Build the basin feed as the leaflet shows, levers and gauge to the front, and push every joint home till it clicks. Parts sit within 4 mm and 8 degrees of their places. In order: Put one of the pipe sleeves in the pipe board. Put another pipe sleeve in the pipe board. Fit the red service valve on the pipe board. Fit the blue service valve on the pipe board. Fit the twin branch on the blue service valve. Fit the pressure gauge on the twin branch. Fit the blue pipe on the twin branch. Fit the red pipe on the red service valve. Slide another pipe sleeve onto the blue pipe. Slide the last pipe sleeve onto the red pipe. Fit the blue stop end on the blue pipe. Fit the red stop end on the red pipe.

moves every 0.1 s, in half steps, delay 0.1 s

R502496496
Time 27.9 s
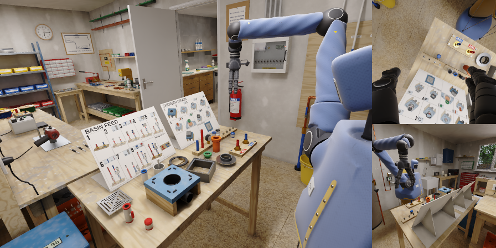C520 R574560559500600500470500405152t500408677i515590678m485590678e670481500

R502494496
R502486498e498492506
R500476498e500482508
R500464496e500470508
R502456496e498464506
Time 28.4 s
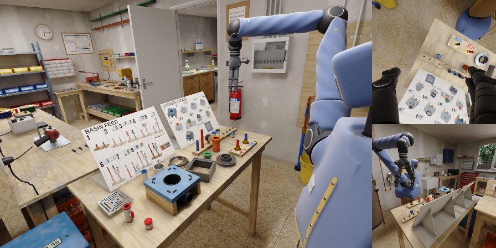C520 R574556559500600500470500405152t500408677i515590678m485590678e670477500

R502448496e496458502
R502446496e494456500
R500448498e494458502
R500456498e498462506
R502458498e500464508
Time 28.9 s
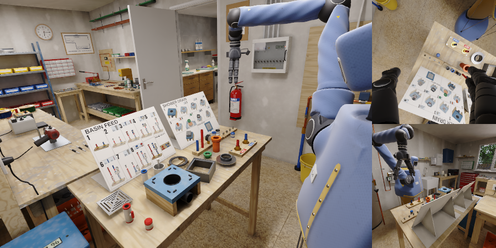C520 R574543558500600500470500405152t500408677i515590678m485590678e669465499

R502456496e500462506
R502454496e498460504
R502456496e498462506
R502458496e500464508
R500458498e500464508
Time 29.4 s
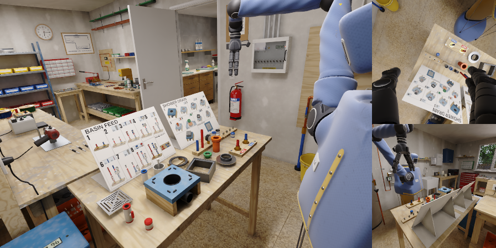C520 R574532558500600500470500405152t500408677i515590678m485590678e669454499

R500454498e498462506
R502456496e498462506
R502458496e500462506
R502454496e498462506
R502454496e498462506
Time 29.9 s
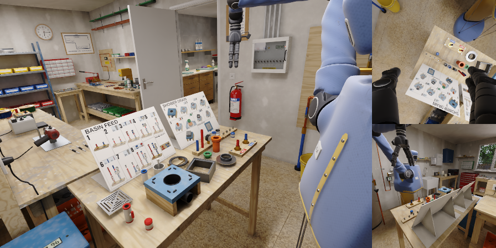C520 R574520559500600500470500405152t500408677i515590678m485590678e669442499

R502458496e500464508
R502458496e498462508
R500456498e498462508
R500458496e500462508
R502464496e503466512
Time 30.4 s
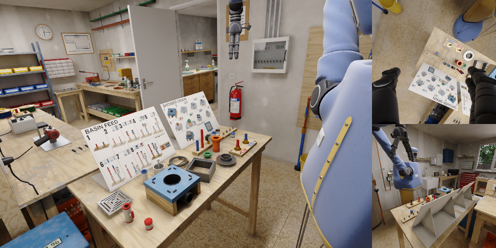C520 R574510559500600500470500405152t500408677i515590678m485590678e669431499

R502474496e503476512
R502486496e500490510
hold
hold
hold
hold
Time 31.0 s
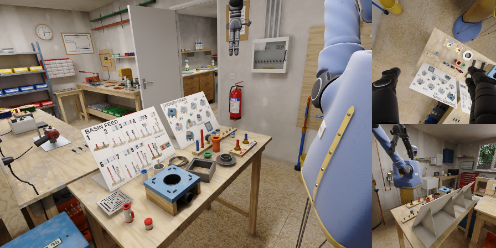C520 R574507559500600500470500405152t500408677i515590678m485590678e670428500

B499504503
B495512511
B490522521
R501492488 B486533530
B482542538
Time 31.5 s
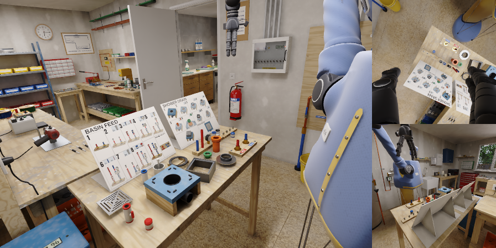C520 R565507546500600499475500403152t500408677i515590678m485590678e663428492

B478549545
B475555551
B473559554
B472561556
B473560556
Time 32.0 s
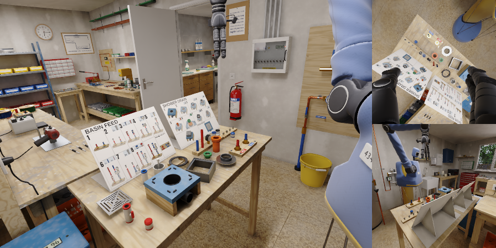C520 R538507497500600500494500400152t500408677i515590678m485590678e645428463

B474557553
B476553548
B480547542
B484538535
B488528526
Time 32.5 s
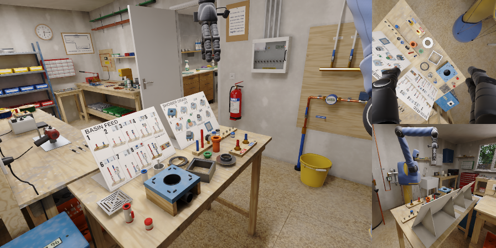C520 R522506449500600500511500401152t500408677i515590678m485590678e633428435

B492518516
hold
hold
hold
hold
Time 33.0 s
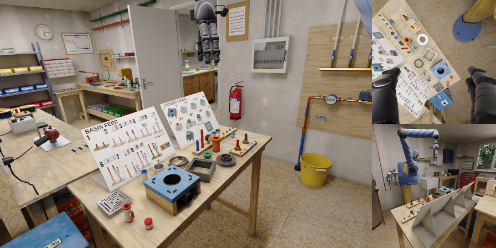C520 R520507443500600500513500401152t500408677i515590678m485590678e631428430

hold
R504494492
hold
hold
hold
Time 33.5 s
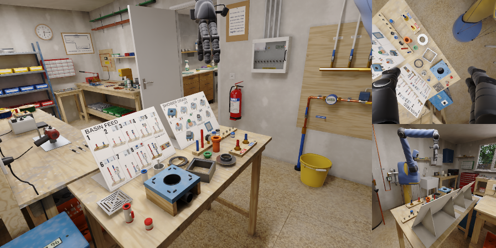C520 R520507442500600500513500401152t500408677i515590678m485590678e631428430

hold
hold
hold
hold
hold
R507504512t500505500i500495500m500495500e500502502
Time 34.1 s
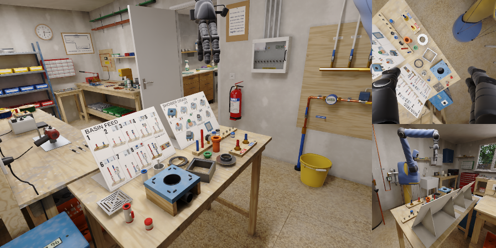C520 R520507442500600500513500401152t500408677i515590678m485590678e631428430

R515514529500498500500t500512500i500488500m500488500e506504504
R522532549500496500500e511512516
R525548565500496500500t500510499i500490499m500490499e513524535
R527560577500494500500t500508499i500489499m500489499e510534546
R527568581500494500500t500507500i500489500m500489500e508538550
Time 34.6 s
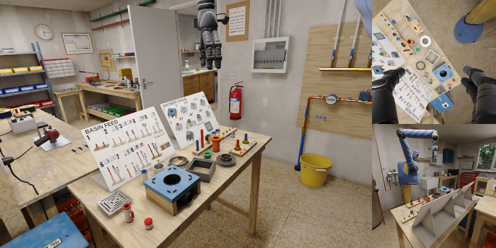C520 R524516454501600499516499401132t500422677i515576678m485576678e635432436

R527570575502494500500t500506500i500488500m500488500
R529568569502492500500t500506500i500487500m500487500
R531566571502490500500t500507500i500488500m500488500
R529566577502490500500t500508500i500488500m500488500
R525568581502492498500t500508500i500488500m500488500
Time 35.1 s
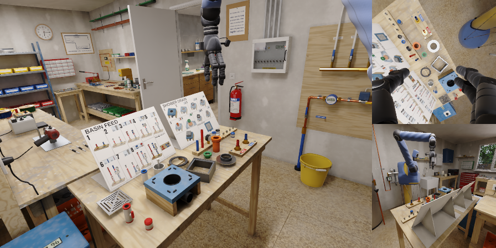C520 R531535475501600499524498403103t500432677i515558678m485558678e639442447

R525572579500492498500t500509500i500488497m500488497
R525574573500490500500t500509500i500488492m500488492
R529576567502490500500t500510500i500487486m500487486
R531574565502490500500t500510500i500488485m500488485
R531574565502490500500t500510497i500489490m500489490
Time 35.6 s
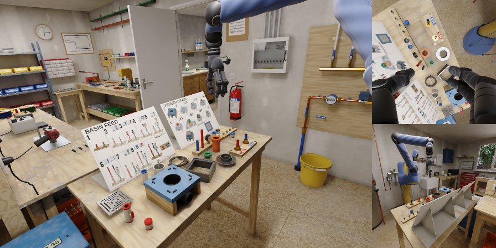C520 R538556496503600498532497405070t500445677i515538668m485538668e639452457

R527576569502490498500t500512490i500490495m500490495
R523578573502488498500t500512485i500491498m500491498
R523578571500490500500t500512485i500494499m500494499
R527576567502490500500t500510491i500495500m500495500
R527572565502490500500t500508496i500497500m500497500
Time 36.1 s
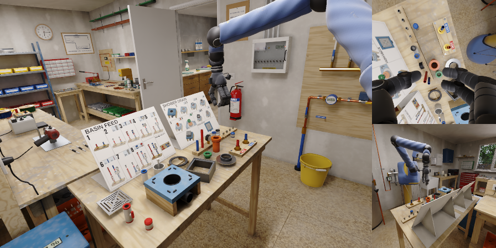C520 R544578515504600497541495409038t500464661i515525660m485525660e636462465

R525570565502490500500t500507499
R523570569502492500500t500506500
R521572569502492500500t500506500
R521576567502492500500t500504499i500498499m500498499
R523580563502492500500t500503500i500499500m500499500
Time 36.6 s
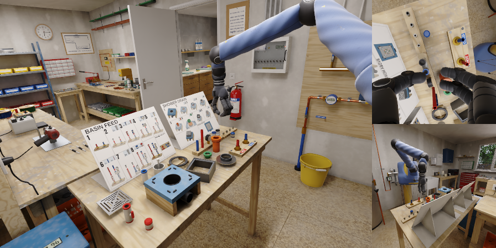C520 R550598534505600496549494413026t500474659i515523660m485523660e630473473

R526580559502492500500t500502499i500497499m500497499
R524578553502494500500t500501500i500501500m500501500
R520574543502496500500
R515566533502496500500
R507550518
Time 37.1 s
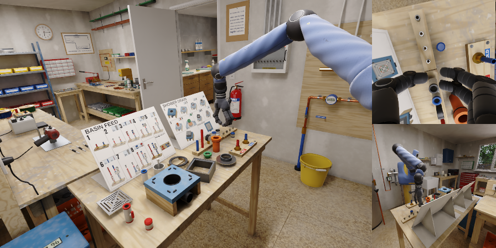C520 R556620548506600496554494416023t500476658i515522660m485522660e624486479

R506534506
R504514500
hold
R500496498
hold
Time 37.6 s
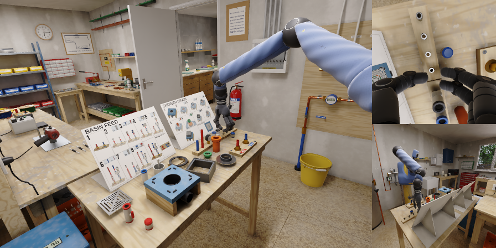C520 R556627550506600497554494416024t500476658i515523660m485523660e624489481

hold
hold
R502494496
R502492494
hold
hold
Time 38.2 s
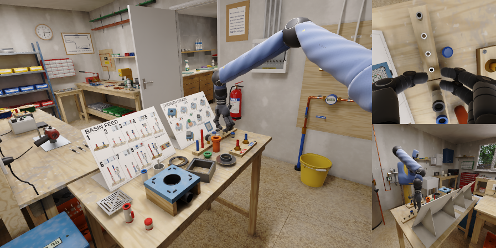C520 R556626550506600497554494416024t500476658i515523660m485523660e624489480

hold
R500508502
R496518504
R496526504
R500528504
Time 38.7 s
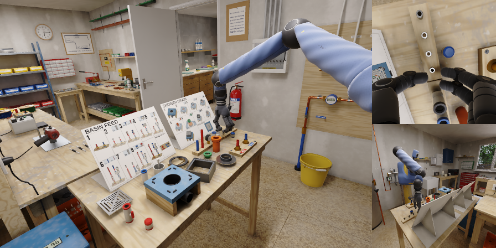C520 R555629551506600497554494416024t500476658i515523660m485523660e622492482

R502524500500500500500
R500516498
hold
R502498496
hold
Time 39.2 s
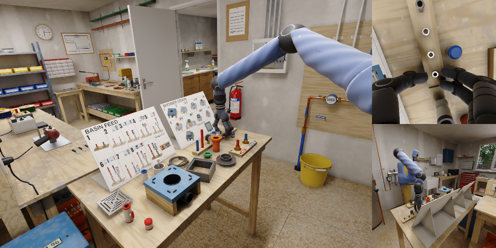C520 R555635551506600497554494416024t500476658i515523660m485523660e621495483

hold
Rt500504500i500496500m500496500
R502494500t500505500
Ri500495500m500496500
R504496498t500503500i500495500m500496500
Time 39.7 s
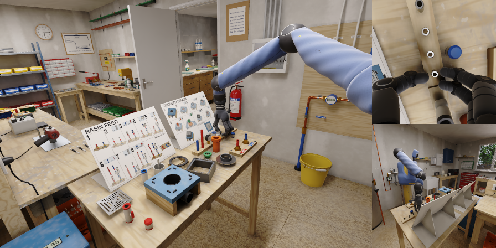C520 R555635551506600497554494416017t500480658i515520660m485520660e621495483

Rt500503500i500495500m500496500
Ri500495500m500496500
Rt500503500i500495500m500496500
Rt500503500i500495500m500496500
Rt500499500i500501500m500496500
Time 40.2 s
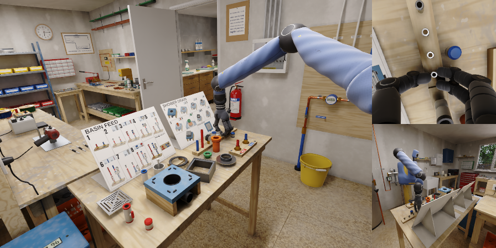C520 R555635551506600497554494416008t500483659i515514660m485514660e622495483

Ri500501500m500496501
Rm500496501
Rm500495500
Rt500502499i500498499m500500499
Rt500505498i500496498m500499498
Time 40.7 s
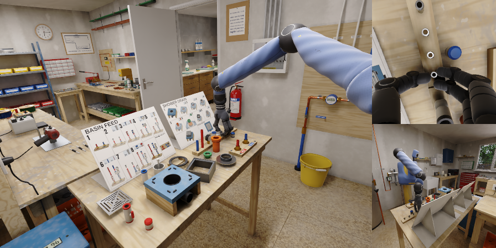C520 R555635551506600497554494416007t500482659i515514660m485508660e622495483

R502492498
R502488498i500497499
R504484498
R504480498i500496499
R504470496m500499500
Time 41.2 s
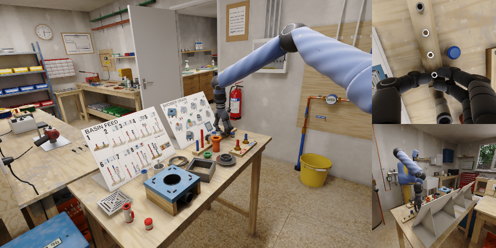C520 R555633551506600497554494416004t500485658i515514660m485508659e622493482

R504456490500498500500
R505440480498494500500
R507426468498492500500
R512426448500492500500t500503499i500495498m500499500
R517434429500490500500
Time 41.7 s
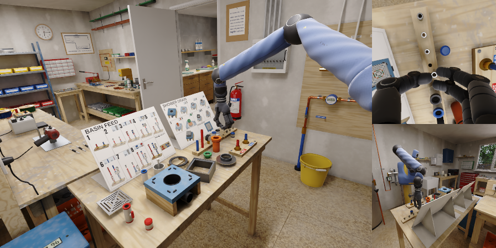C520 R556619546506600497558494419003t500485658i515513660m485508659e627481477

R522448411500486500500t500504499
R522464401498484500500t500505498i500494497m500499499
R519482393498484500500m500498499
R517496389498486500500t500505497i500493496
R521506389498486500500t500503498i500495498m500499500
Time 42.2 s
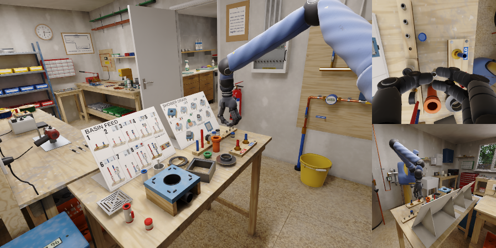C520 R561609521506600499568495427000t500487658i515512660m485506658e641467469

R524510395496488500500t500501499i500497498m500502501
R522514413496492500500
R515520433498494500500
R508520460t500502500i500497499m500500501
R505518480t500503499i500497499m500499500
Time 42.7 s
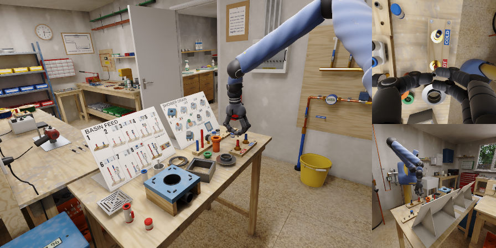C520 R566614498506600499574495433000t500486658i515511659m485507659e647465467

R502510494t500502499
Rt500502499i500498500m500498499
Rt500502499i500498500m500498499
Rt500503499i500498500m500498499
Rm500498500
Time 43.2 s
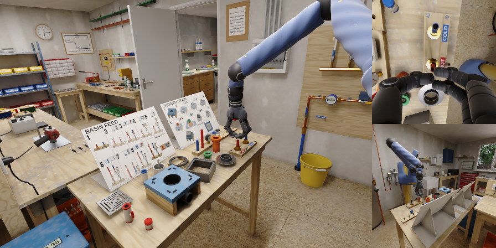C520 R566616497506600498574494433000t500490657i515508658m485505658e647466467

Ri500498500m500498500
Rt500502500m500498500
hold
Rt500503499i500498499m500498499
R506492494500496500500t500502499i500499499
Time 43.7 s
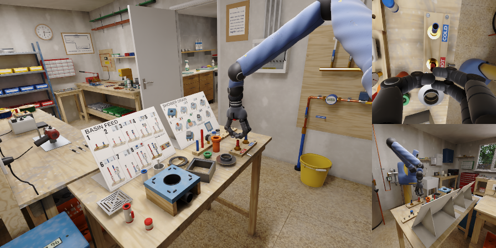C520 R566616497506600498574494433000t500491657i515506659m485505659e647466467

R513482487500484502500t500497500i500504500m500504500
R521478477500470502500t500490502i500511501m500511501
R531486467500456504500t500488502i500513502m500515502
R538500464498448504500m500512501
R537510468498444504500
